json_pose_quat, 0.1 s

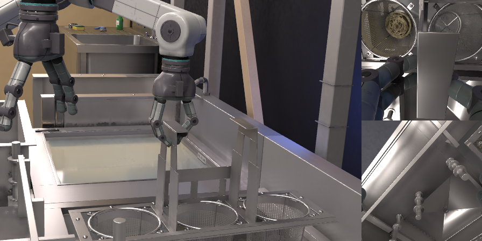R 587 87 1078, 0 0 -100, 0 100 0, 126, tips 0 -75 146, 12 74 147, -12 74 147. L 639 456 962, 0 -2 -100, 70 71 -1, 5, tips 0 13 142, 12 -9 146, -12 -9 146. Camera 1203 -628 1302, -43 87 -24, 89 46 5
{"right": {"position": [0.587, 0.087, 1.078], "rotation": [0.002, 0.001, -1.000, 0.002], "gripper": 0.126, "thumb": [0.000, -0.075, 0.146], "index": [0.012, 0.074, 0.147], "middle": [-0.012, 0.074, 0.147]}, "left": {"position": [0.639, 0.456, 0.962], "rotation": [0.001, 0.380, 0.925, -0.008], "gripper": 0.005, "thumb": [0.000, 0.013, 0.142], "index": [0.012, -0.009, 0.146], "middle": [-0.012, -0.009, 0.146]}}

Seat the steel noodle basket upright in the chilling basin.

{"right": {"position": [0.586, 0.086, 1.079]}, "left": {"position": [0.639, 0.455, 0.963], "rotation": [0.008, 0.380, 0.925, 0.012], "gripper": 0.000, "thumb": [0.000, -0.006, 0.132], "index": [0.012, 0.012, 0.135], "middle": [-0.012, 0.012, 0.135]}}
